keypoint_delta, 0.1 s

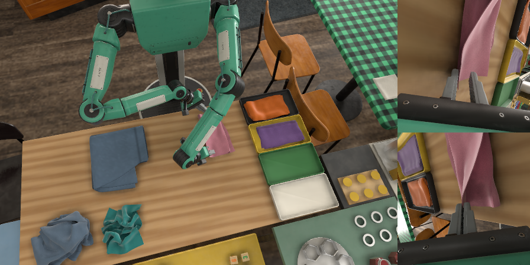R 68 1198 665, 64 77 -5, -76 62 -19, 2. L 100 1264 455, 62 69 37, 69 -71 17, 20. Base. Camera 1293, 3 91 41, 100 -3 0

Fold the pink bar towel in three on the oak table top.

R500500500504497501497503499 L500500500498503499504497500 B500500500
